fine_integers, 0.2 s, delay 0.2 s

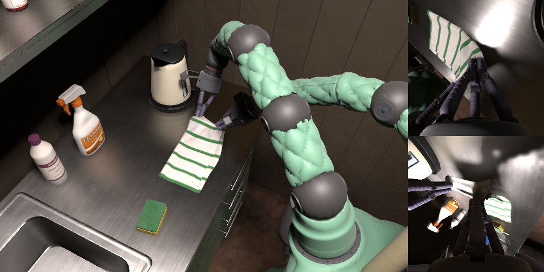R 296 536 985, -13 64 -76, 16 -74 -65, 4. L 320 629 981, -57 7 -82, 52 80 -30, 4. Camera -424 252 1857, 58 28 -77, 44 -90 0
29624,53605,98524,-24236,-2542,871,422,32001,62949,98116,-8264,-23945,1653,448

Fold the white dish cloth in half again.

29539,53297,98432,-24296,-2562,953,27,32081,63180,98215,-8276,-24017,1556,0
